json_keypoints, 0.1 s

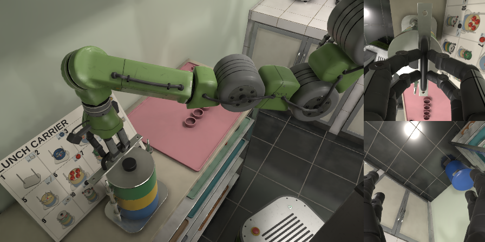R 409 -397 201, 0 0 -100, 42 91 0, 126, tips 18 -74 147, 18 74 147, -18 74 147, -18 -74 147. L 320 684 295, 0 1 -100, 92 40 0, 5, tips 18 10 146, 18 -11 146, -18 -11 146, -18 10 146. Base. Camera -148 760 859, 59 -37 -72, -53 -85 0
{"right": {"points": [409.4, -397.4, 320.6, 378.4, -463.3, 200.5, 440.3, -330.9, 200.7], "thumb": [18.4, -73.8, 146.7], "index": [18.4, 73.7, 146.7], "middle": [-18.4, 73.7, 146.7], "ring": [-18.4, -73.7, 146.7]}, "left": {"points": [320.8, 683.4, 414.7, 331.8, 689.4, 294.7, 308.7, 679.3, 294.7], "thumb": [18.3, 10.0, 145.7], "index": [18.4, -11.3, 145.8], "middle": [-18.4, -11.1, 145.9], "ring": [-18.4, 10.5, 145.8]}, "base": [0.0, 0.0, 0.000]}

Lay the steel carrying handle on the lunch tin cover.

{"right": {"points": [409.4, -397.1, 320.8, 378.4, -463.0, 200.7, 440.2, -330.6, 200.9], "index": [18.4, 73.6, 146.7], "middle": [-18.4, 73.6, 146.7], "ring": [-18.4, -73.6, 146.7]}, "left": {"points": [317.1, 678.2, 414.4, 325.8, 683.2, 294.4, 307.4, 675.2, 294.4], "thumb": [18.3, -5.8, 138.1], "index": [18.4, 11.5, 134.1], "middle": [-18.4, 11.9, 133.7], "ring": [-18.4, -12.7, 134.1]}, "base": [0.2, -0.1, 0.000]}
